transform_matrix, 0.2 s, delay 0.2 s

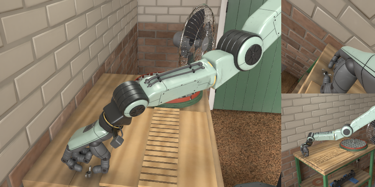R 835 168 0, 0 0 -100, 94 -33 0, 16, tips 22 31 128, 23 80 130, 8 53 90, -13 48 80. Base. Camera 776 733 514, -14 -88 -44, -99 16 -1
matrix: 0.329 0.944 -0.001 0.835 0.944 -0.329 0.001 0.168 0.001 -0.001 -1.000 0.000; gripper: 0.016; thumb: 0.022 0.031 0.128; index: 0.023 0.080 0.130; middle: 0.008 0.053 0.090; ring: -0.013 0.048 0.080
base: 0.000 0.000 0.000

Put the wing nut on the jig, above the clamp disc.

matrix: 0.329 0.944 -0.001 0.834 0.944 -0.329 0.001 0.169 0.001 -0.001 -1.000 -0.005; thumb: 0.022 0.031 0.129; index: 0.023 0.081 0.131
